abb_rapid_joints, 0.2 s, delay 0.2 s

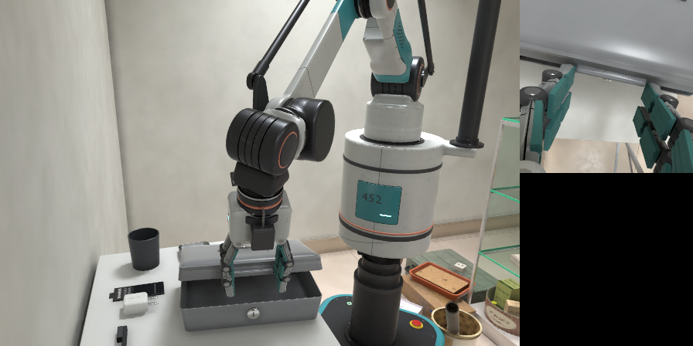R joints 1 62 126 -11 103 -40, 755 -53 118, -24 -18 -95, -62 79 0, 70. Torso joints 105. Camera 1244 230 469, -83 -47 -30, -49 87 1
MoveAbsJ [0.6,62.2,125.7,-11.0,103.4,-39.9], vmax, fine, tool0;
g_MoveTo 69.8;
Set_torso [105.0];

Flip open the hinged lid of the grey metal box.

MoveAbsJ [5.7,45.3,127.1,-4.4,94.2,-44.2], vmax, fine, tool0;
g_MoveTo 55.8;
